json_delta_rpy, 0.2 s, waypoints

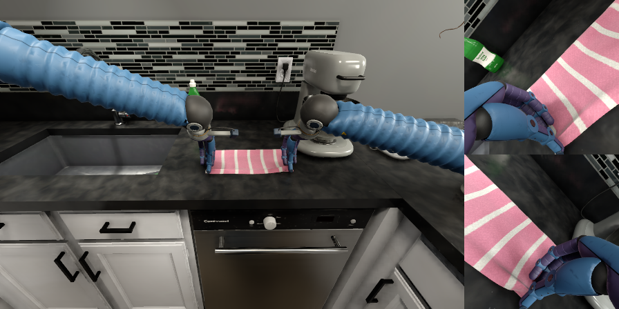R 706 -206 935, -4 0 -100, 100 1 -4, 25, tips 15 21 145, 23 61 142, 6 61 142, -10 62 138. L 703 68 935, -5 0 -100, -100 -1 5, 24, tips 15 -22 145, 23 -61 142, 6 -61 142, -10 -61 137. Camera 149 -3 1313, 86 -1 -52, -1 -100 0

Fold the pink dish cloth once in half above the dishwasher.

{"right": {"position": {"x": -8.7, "y": 0.1, "z": 2.9}, "thumb": {"thumb_x": 0.0, "thumb_y": -0.2, "thumb_z": -0.2}, "index": {"index_x": -0.2, "index_y": 0.5, "index_z": -0.3}, "middle": {"middle_x": 0.0, "middle_y": 0.2, "middle_z": 0.0}, "ring": {"ring_x": 0.0, "ring_y": 0.2, "ring_z": 0.0}}, "left": {"position": {"x": -8.6, "y": 0.2, "z": 3.8}, "grip": 0.22, "thumb": {"thumb_x": 0.1, "thumb_y": 0.0, "thumb_z": 0.0}, "index": {"index_x": -0.1, "index_y": -0.3, "index_z": 0.2}, "middle": {"middle_x": -0.1, "middle_y": 0.4, "middle_z": 0.0}, "ring": {"ring_x": 0.0, "ring_y": -0.1, "ring_z": 0.0}}}
